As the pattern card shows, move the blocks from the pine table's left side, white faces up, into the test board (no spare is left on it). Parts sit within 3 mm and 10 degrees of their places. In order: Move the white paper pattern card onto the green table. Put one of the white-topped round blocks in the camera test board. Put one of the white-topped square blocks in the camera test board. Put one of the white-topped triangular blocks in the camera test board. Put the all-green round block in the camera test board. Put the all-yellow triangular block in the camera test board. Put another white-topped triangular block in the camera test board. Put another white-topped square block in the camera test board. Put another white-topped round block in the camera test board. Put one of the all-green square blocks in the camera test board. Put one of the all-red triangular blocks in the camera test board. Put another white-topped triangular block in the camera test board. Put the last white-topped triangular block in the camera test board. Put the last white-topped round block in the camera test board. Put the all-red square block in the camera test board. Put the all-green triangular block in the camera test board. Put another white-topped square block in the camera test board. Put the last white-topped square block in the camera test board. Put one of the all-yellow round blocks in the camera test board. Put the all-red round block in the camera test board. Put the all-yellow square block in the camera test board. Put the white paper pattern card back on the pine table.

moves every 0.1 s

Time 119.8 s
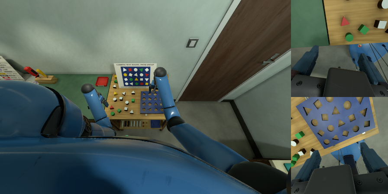C560 R525671357500600500597500474094e544636283 L410689340500600500597500474094e447651272

hold
R506496500503498499500 L498499501499503502500
R515491501507495498500 L494498502498507505500
R522487502510493498500 L492497503496510508500
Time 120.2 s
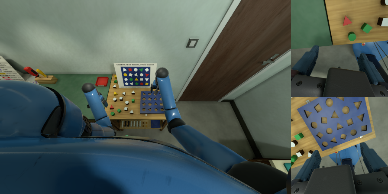C560 R530668357502600507598500479094e546637281 L408688340495600498594504467094e447651273

R526485503512492498500 L491496503495512510500
R529484503512492498500 L490495504495513510500
R529483503513491498500 L489494505495513510500
R527483503513491499500 L490493506494513510500
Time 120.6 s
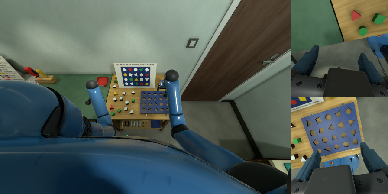C560 R542661359502596527600500493094e551642274 L403686342478597492584515449094e446651276

R526483503513492499500 L491492505494513509500
R524484503512493499500 L491491505494512509500
R520487502510494500500 L491490506493512510500
R512492501506496500500 L492489507492513510500
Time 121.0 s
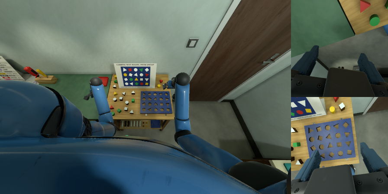C560 R552655360498590543600500503094e556645268 L399682345462592488570520431094e446650279

L493488507492513509500
R500499501 L493487507492512509500
L493487507492511509500
R500500500 L494486507492511509500
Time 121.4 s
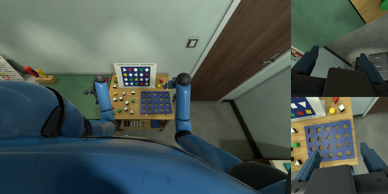C560 R552654360499590543600500504094e556645268 L396676348448584485553519417094e447649282

L495485507491512510500
L496483507491511510500
L497482508491510509500
L498482508490510509500
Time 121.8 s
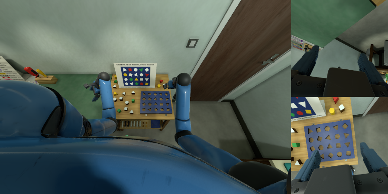C560 R552654360499590543600500504094e556645268 L395668352434573484536512407094e448648286

L499481508490510510500
L500480509490510510500
L500479509489510509500
L502478508488509509500
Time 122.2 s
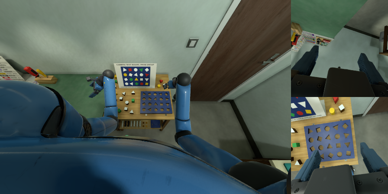C560 R553654360499590543600500503094e556645268 L395659356421560484520500402094e450648289

L503478508488508510500
L504477508489508510500
L505476508489508510500
L505478508489506509500
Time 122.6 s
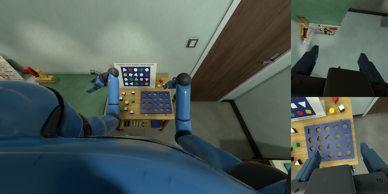C560 R552654360499590543600500503094e556645268 L397649359412544485509485402094e452647291

L505482506491505507500
L504488504495503505500
L502495501498501502500
hold
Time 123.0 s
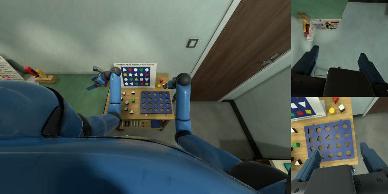C560 R552654360499590543600500504094e556645268 L398645361409538485506478403094e453646293

hold
L499500500
B501498499
B505492496
B510484491
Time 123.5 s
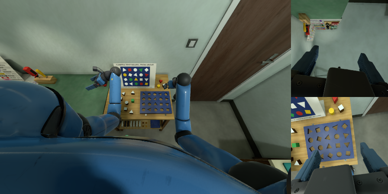C560 R553654360499590543600499503094e558645268 L398645361409538485506478403094e454646294

B515476487
B519469483
B523462480
B526456477
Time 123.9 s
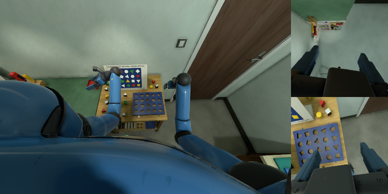C560 R553654360499590543600500503094e557645268 L398645361409538485506478403094e453646293

B528452474
B530449472
B531447471
B532445471
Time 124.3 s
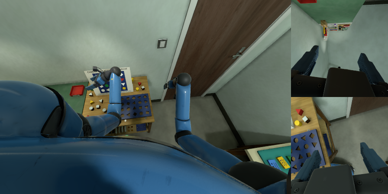C560 R553654360499590543600500503094e557645268 L398645361409538485507478403094e453646293

B532445471
B531447471
B530450472
B528453475
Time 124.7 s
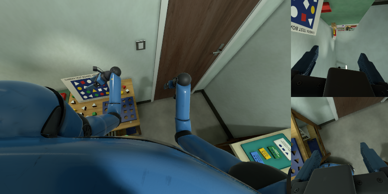C560 R552655360498590543600500504094e555645267 L398645361409538485507478403094e452646293

B525457477
B521464480
B518470484
B514477488
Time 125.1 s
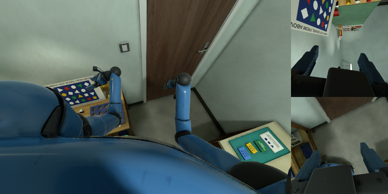C560 R552655360498590543600500504094e555645268 L398645361409538485507478403094e452646293

B510485492
B505494496
hold
hold
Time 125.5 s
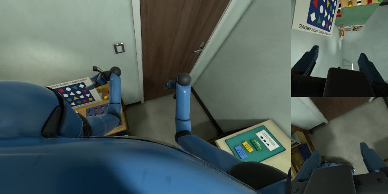C560 R552655360498590543600500504094e555645267 L398645361409538485507478403094e452646293

hold
hold
hold
hold
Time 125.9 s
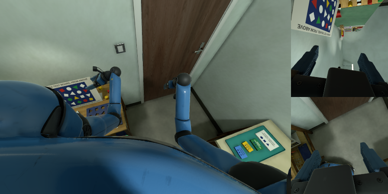C560 R553654360499590543600500504094e557645268 L398645361409538485507478403094e454646293

hold
hold
hold
hold
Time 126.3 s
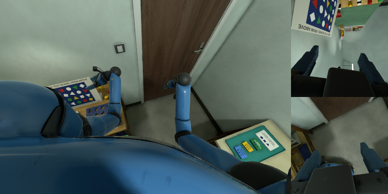C560 R553654360499590543600500504094e556645268 L398645361409538485507478403094e453646293

R500501500 L500501500
R501506500e500506500 L501505500e500506500
R501512500e500512500 L501511500e500512500
R500516500e500517501 L500516500e500517500
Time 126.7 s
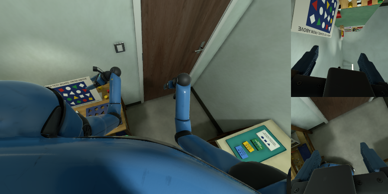C560 R552655360499590543600500504094e556645268 L398645361409538485507478403094e453646293

R500519500e500520500 L500520500e500520500
R500523500e500522498 L500524500e500521499
R500525500e500521497 L500525500e500521499
R500522499e500520499 L500521499e500520499
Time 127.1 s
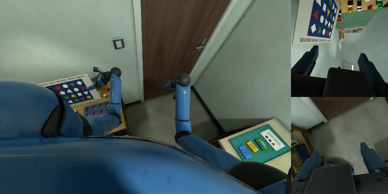C560 R553656360499590543600500504094e556645267 L398647361409538485507478403094e453646293

R500519499e500520500 L500519499e500520500
R500519500e500520500 L500519500e500520500
R500520500e500520500 L500520500e500520500
R500520500e500520500 L500521500e500520500
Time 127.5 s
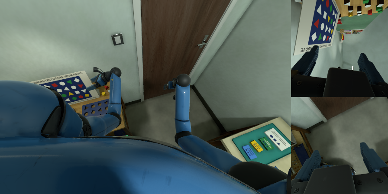C560 R552656360499590543600500504094e556646267 L398647361409538485507478403094e453647293

R500519500e500520500 L500519500e500520500
R500519500e500520500 L500519500e500520500
R500518500e500520501 L500518500e500520500
R500519500e500520501 L500519499e500520500
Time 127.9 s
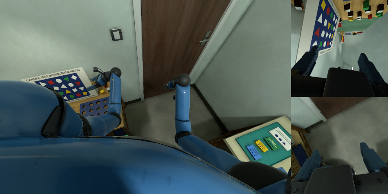C560 R553656360499590543600500504094e556645267 L398647361409538485506478403094e453646293

R500519500e500520500 L500520500e500520500
R500519500e500520500 L500520500e500520500
R500520499e500520500 L500520500e500520500
R500520499e500520500 L500520499e500520500
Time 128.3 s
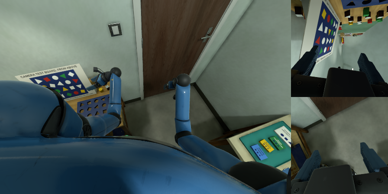C560 R553656360499590543600500504094e556645267 L398647361409538485507478403094e453646293

R500520500e500520500 L500520499e500520500
R500519500e500520500 L500519500e500520500
R500518500e500520501 L500518500e500520501
R500516500e500519502 L500515500e500520501
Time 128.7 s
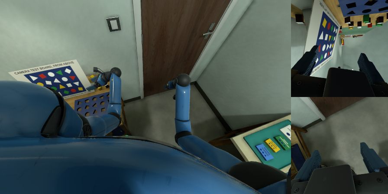C560 R553656360499590543600500504094e556646267 L398647361409538485507478403094e453647293

R500512500e500516503 L500511500e500517502
R500506500e500509502 L500506500e500509501
hold
hold
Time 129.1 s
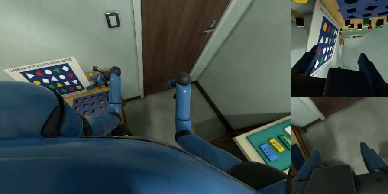C560 R553654360499590543600500504094e556645268 L398645361409538485507478403094e453646293

hold
hold
hold
L497493507499498499460
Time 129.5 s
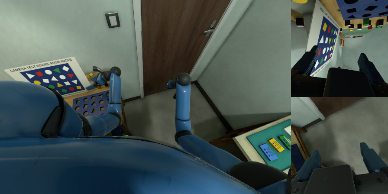C560 R553654360499590543600500504094e556645268 L398645361409538485507478403094e453646293

L493487515499495498460
L489492526498492496460
L486499536497490494500
L484501539497489494500
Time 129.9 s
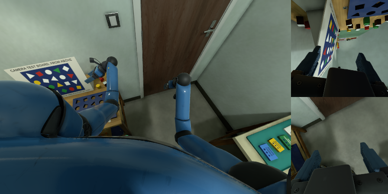C560 R553654360499590543600500504094e556645268 L392642374414543471519473405077e450637311

L485502537497489494460
L488505529498491495464
L492509521500494496500
L496509511
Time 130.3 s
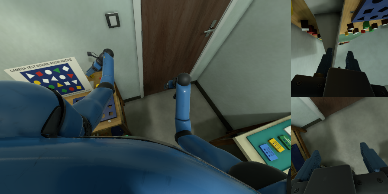C560 R553654360499590543600500504094e556645268 L388645386422547459529469409034e444619330

L499504504500500499500
hold
hold
L488500497501500500500
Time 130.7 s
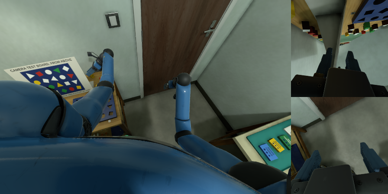C560 R553654360499590543600500504094e556645268 L387645386422547459528469409034e444617331

L474499494501499500500
L463499490
L458500487
L466500489
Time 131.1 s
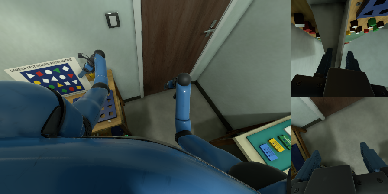C560 R553654360499590543600500504094e556645268 L371645382422548459529469410034e437618329

L479499493
L492500496
L498500499
hold
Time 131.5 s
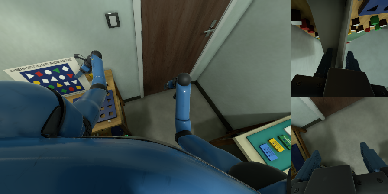C560 R552654360499590543600500504094e556645268 L367645381422547459529469409034e434619328

L500499500500500500466
hold
hold
hold
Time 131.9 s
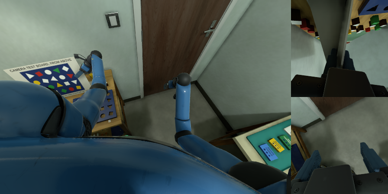C560 R553654360499590543600500504094e556645268 L367645381422547459529469409009e434619328

hold
hold
L500497499
L500483499
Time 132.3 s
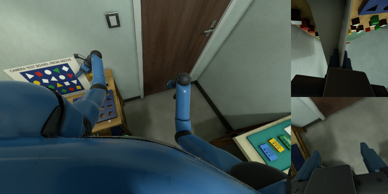C560 R553654360499590543600500504094e556645268 L367644380423548459529469409007e435619327

L499467499
L494458493
L487460485
L476475474
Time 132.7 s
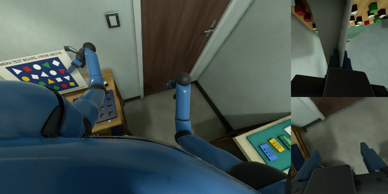C560 R552654360499590543600500504094e556645268 L363628376423549460528470409007e432619327

L467491465
L464498462
L465499462
L466498463
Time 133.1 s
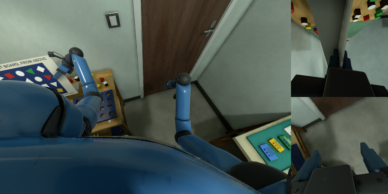C560 R553654360499590543600500504094e557645268 L347628359423549459528469409007e427626317

L466498462
L466498462
L465499463
L465499462
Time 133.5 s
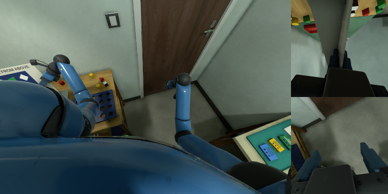C560 R553654360499590543600500504094e556645268 L331628343423549459528469409007e420631308

L465498462
L466498463
L466498463
L466499462
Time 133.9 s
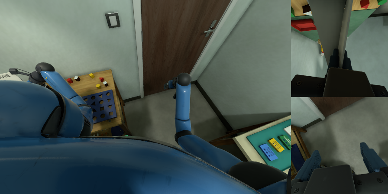C560 R553654360499590543600500504094e556645268 L315628326423549459528469409007e414632300

L466499462
L466498463
L465498463
L465498462
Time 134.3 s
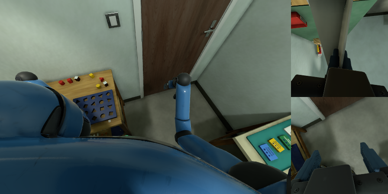C560 R553654360499590543600500504094e556645268 L301628311423549459528469409007e406632293

L466498462
L466498463
L466498463
L466498463
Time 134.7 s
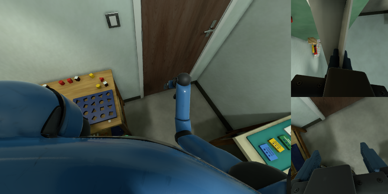C560 R553654360499590543600500504094e556645268 L284628292423549459529469409007e398628286

L465498463
L465497463
L466498463500501501500
L466498464
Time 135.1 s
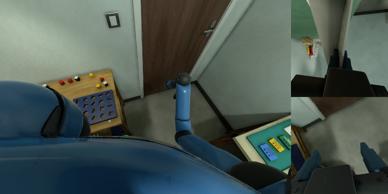C560 R553654360499590543600500504094e556645268 L270628278423549460528469409007e389622279

L466500464
L472510470499499502500
L479522477
L489528489
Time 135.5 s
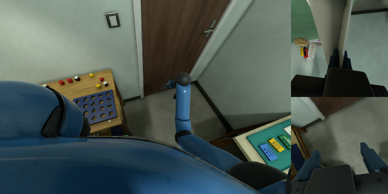C560 R553654360499590543600500504094e556645268 L256635263423548459529469409007e380613273

L497526498
L501515502
L501503502
hold
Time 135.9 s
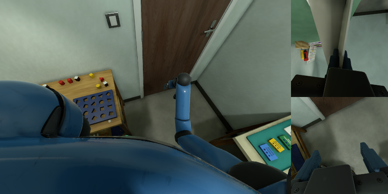C560 R553654360499590543600500504094e556645268 L256642263423549459528469409007e380613273

hold
hold
hold
L501498500499500503500
L501497500
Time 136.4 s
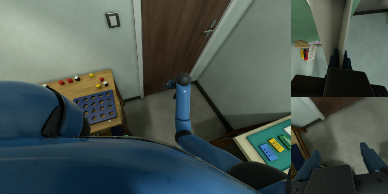C560 R553654360499590543600500504094e556645268 L256642263422548459529469409007e380613273

hold
hold
hold
L501504500
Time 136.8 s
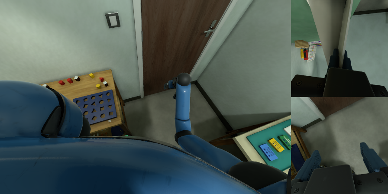C560 R553654360499590543600500504094e556645268 L256642263422548459529469409007e380613273

L501509500
L501509500
L500506500500500500527
hold
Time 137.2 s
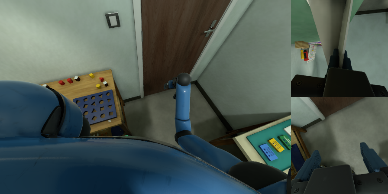C560 R553654360499590543600500504094e556645268 L256645263422547459529469409008e380613273

hold
L501501499
hold
hold
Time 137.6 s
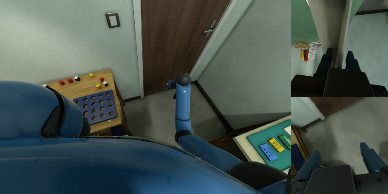C560 R553654360499590543600500504094e556645268 L256645263422548459529469409034e380614273

L503500501
L518500506
L534500511
L542500513
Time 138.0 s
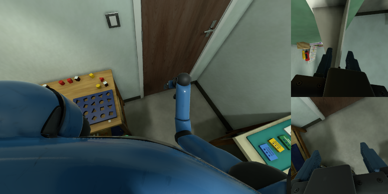C560 R553654360499590543600500503094e556645268 L266646267422548459528469409034e388622274

L544499513
L530500509500500500500
L511500503
hold
